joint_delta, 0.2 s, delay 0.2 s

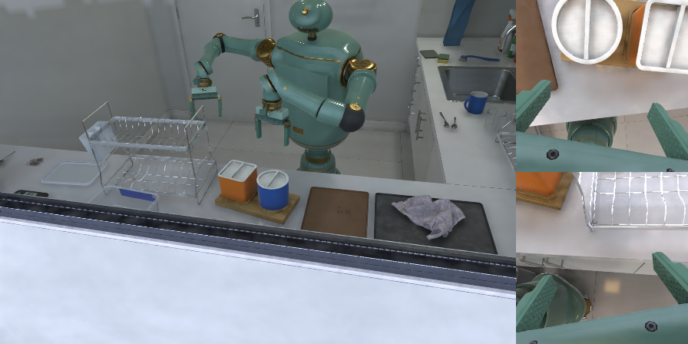R joints 50 91 -50 129 109 -59 7, 406 -312 215, 40 42 -81, 71 -70 0, 110. L joints 89 31 -70 109 138 -137 137, 437 120 263, 7 2 -100, 16 -99 0, 110. Torso joints 376. Base. Camera 1330 998 994, -55 -60 -57, -70 71 -7

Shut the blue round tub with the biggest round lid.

R497498498499495503499500 L541483448553526569536500 T502
